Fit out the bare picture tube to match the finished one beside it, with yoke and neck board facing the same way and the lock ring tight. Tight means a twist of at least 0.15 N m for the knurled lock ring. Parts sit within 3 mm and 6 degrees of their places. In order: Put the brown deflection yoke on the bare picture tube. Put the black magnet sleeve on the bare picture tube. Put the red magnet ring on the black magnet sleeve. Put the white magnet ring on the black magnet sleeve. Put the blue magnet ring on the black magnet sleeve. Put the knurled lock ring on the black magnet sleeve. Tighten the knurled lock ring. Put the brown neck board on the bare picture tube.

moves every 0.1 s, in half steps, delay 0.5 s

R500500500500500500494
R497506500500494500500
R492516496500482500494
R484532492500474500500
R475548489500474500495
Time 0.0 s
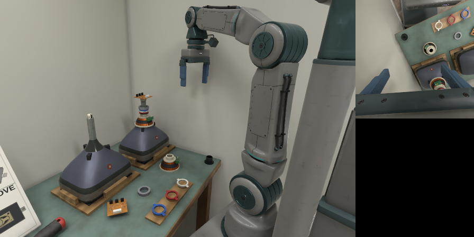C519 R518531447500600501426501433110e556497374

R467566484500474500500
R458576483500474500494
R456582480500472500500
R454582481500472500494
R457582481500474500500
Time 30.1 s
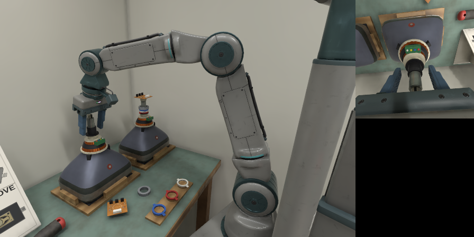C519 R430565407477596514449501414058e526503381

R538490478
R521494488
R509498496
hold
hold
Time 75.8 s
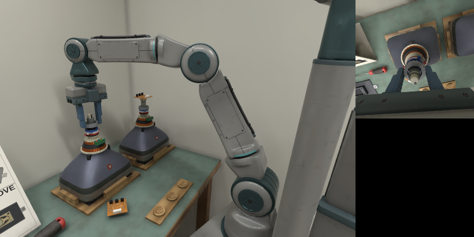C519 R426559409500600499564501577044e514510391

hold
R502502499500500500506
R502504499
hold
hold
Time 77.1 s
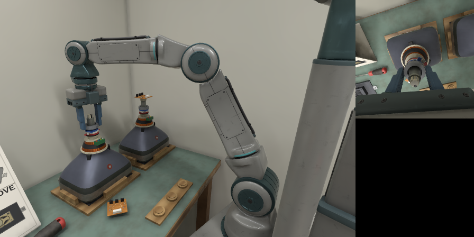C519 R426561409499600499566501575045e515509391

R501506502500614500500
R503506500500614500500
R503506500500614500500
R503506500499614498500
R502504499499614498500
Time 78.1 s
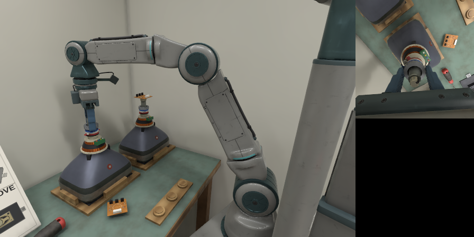C519 R430561409498600501543502410045e513509385

hold
hold
R502504499500546500500
R503504500500592500500
R502504499498612501500
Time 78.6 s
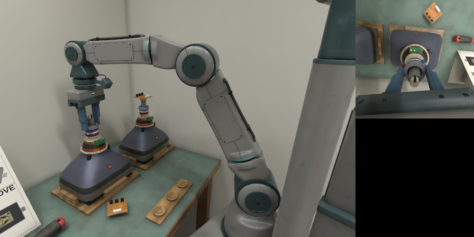C519 R430561407500600502465501406045e512509381

R502504499497614500500
R502504499499616498500
R502504499500616500500
R502504499500614500500
R502504499500614500500
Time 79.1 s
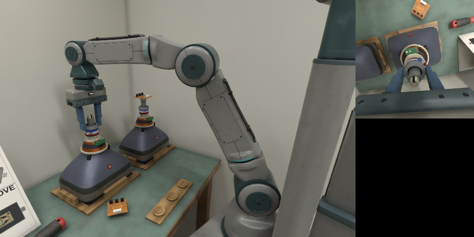C519 R430561407500600502431501428045e512509380

R502504499500614500500
R502504499500616500500
R502504499500616500500
R502504499500616500500
R502504499498614501500e491506480
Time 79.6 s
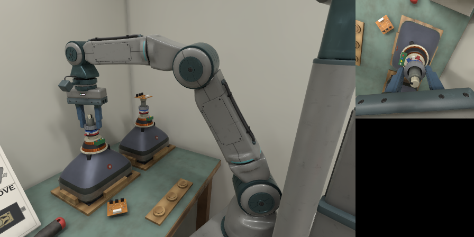C519 R428561406501600501402501520045e511509377

R502504499500608500500
R502504499500570500500
R502504499499528498500
hold
hold
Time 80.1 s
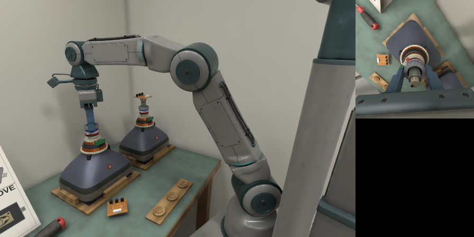C519 R426561407501600500466500594045e509509374

R502504499500502500514
R502504499500502500511
hold
hold
R500498500500492500500
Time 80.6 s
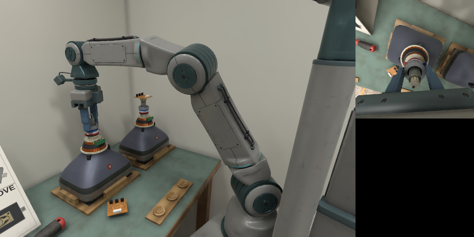C519 R426561407501600499506501600045e508510371

R500498500500454500500
R500498500500414500500
R500500503500392500500
R498500501500388500500
R500500500500388500500
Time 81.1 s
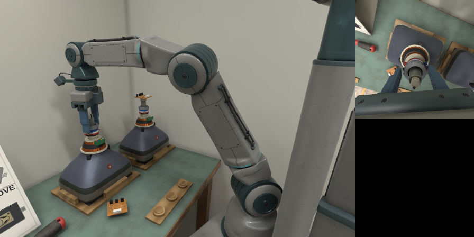C519 R426562407501600499507501600056e508510371

R501498502500386500500
R501498502499386498500
R500500500499388498500
R500500500500388500500
R500500500500388500500
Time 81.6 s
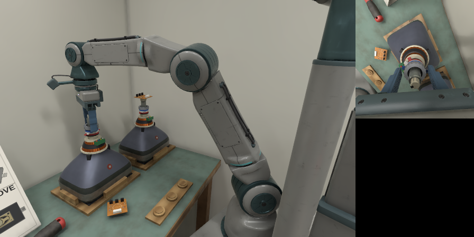C519 R427562406501600500433501574056e509510374

R500498500500388500500
R500500500500386500500
R502498499500386500500
R502500499500388500500
R500500500500388500500
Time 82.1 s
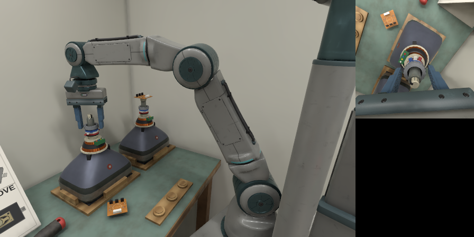C519 R429561406501600501402501482056e511509378

R501500502500388500500
R501498502500388500500
R500500500500386500500
R500500500500386500500
R500500500500388500500e500500507
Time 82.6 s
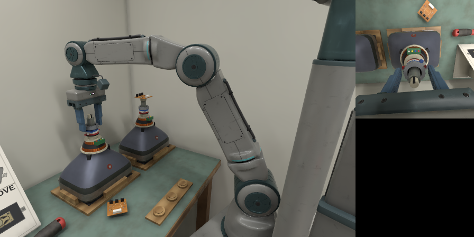C519 R430561407499600501463501407056e512509381

R500498500500388500500
R500500500500386500500
R501500502500388500500
R500500500500388500500
R500498500500388500500
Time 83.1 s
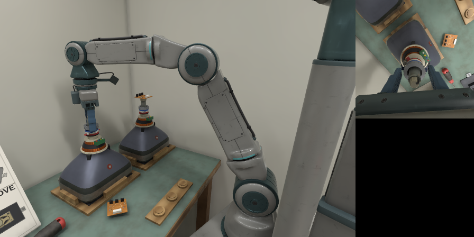C519 R430561409499600500559501419056e513509385

R500500500500386500500
R500500500501386502500
R500500500500394500500
R500498500500432500500
hold
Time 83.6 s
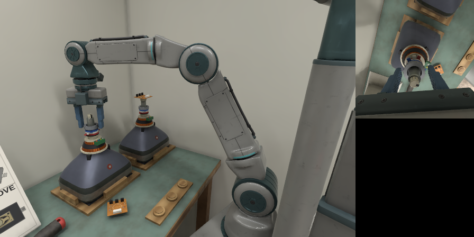C519 R428561410499600499600501507056e514509388

hold
R500500500500500500496
hold
hold
R500500500500502500496
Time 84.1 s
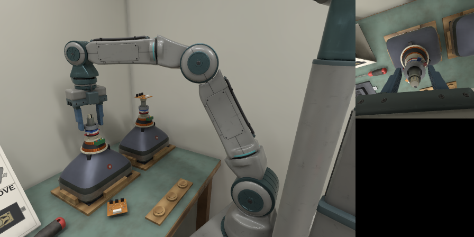C519 R426561409500600499564501577056e514510392

hold
R500500500500500500496
hold
R500500500500500500496
hold
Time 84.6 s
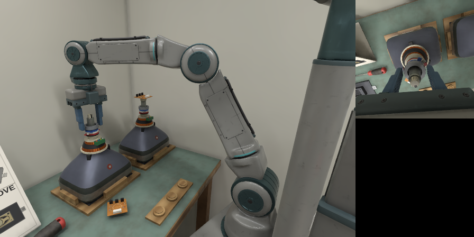C519 R426561409500600499564501577048e514510392

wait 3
R500500500500544500500
R500500500500590500500
R500500500500612500500
R500500500500612500500
R500500500500612500500
R500500500500612500500
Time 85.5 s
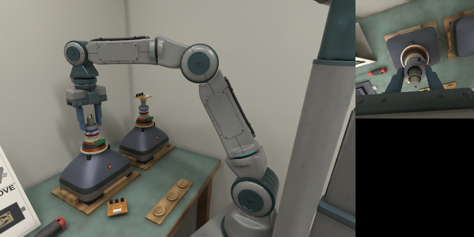C519 R426561409500600499566501575045e514510392

R500500500500614500500
R502500499500614500500
R502500499500612500500
R500500500500612500500
R500500500500614500500
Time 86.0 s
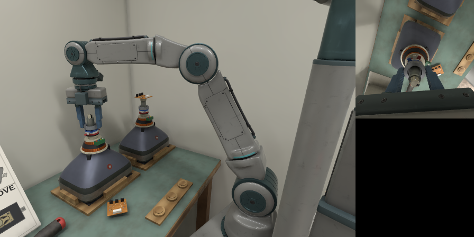C519 R428561410499600499599501487045e514509388

R500500500500614500500
R500500500500612500500e495498479
R502500499500612500500
R502500499500612500500
R502500499500614500500
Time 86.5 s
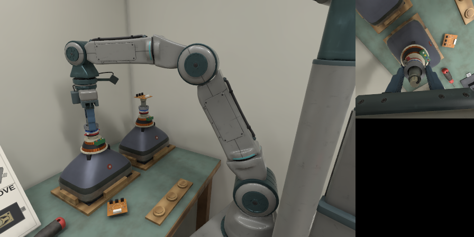C519 R430561409499600501542501409045e513509385

R502500499500614500500
R502500499500612500500
R502500499500612500500
R500500500499612498500
R500500500500614500500
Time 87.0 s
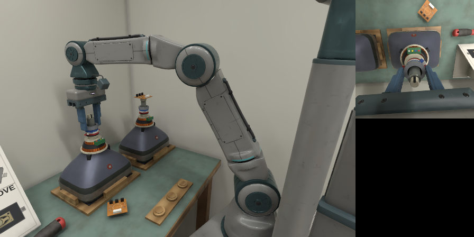C519 R430561407500600501445501416045e512509381

R500500500500614500500
R500500500500612500500
R500500500500612500500
R502500499500612500500
R502500499500614500500
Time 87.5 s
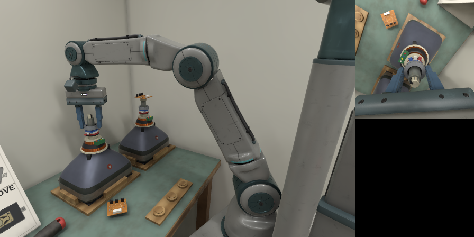C519 R428561406501600501400501502045e511509378

R500500500500614500500
R500500500500606500500
R500500500500568500500
hold
R500500500500504500500
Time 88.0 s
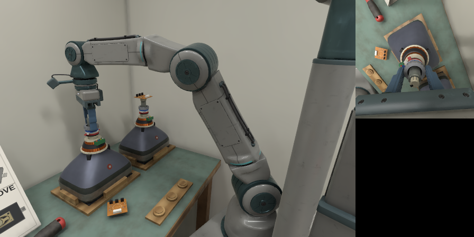C519 R426561406501600500448501586045e509510374

hold
R500500500500500500514
R500500500500500500511
hold
hold
